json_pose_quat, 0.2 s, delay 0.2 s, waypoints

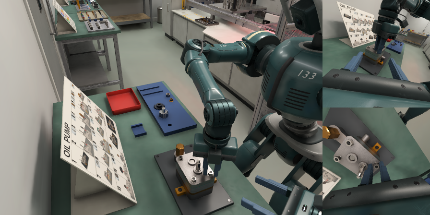R 441 101 104, 0 2 -100, -84 54 1, 19. L 395 220 138, 45 -88 -13, -89 -45 -1, 75. Base. Camera 725 446 631, -29 -76 -57, -93 37 -2
{"right": {"position": [0.441, 0.101, 0.104], "rotation": [0.005, -0.478, 0.878, 0.006], "gripper": 0.019}, "left": {"position": [0.395, 0.220, 0.138], "rotation": [0.342, 0.641, -0.395, 0.562], "gripper": 0.075}, "base": [0.000, 0.000, 0.000]}

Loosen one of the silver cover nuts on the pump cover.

{"right": {"position": [0.441, 0.101, 0.105], "rotation": [0.002, -0.040, 0.999, 0.003]}, "left": {"position": [0.395, 0.219, 0.138], "rotation": [0.342, 0.643, -0.392, 0.563]}}
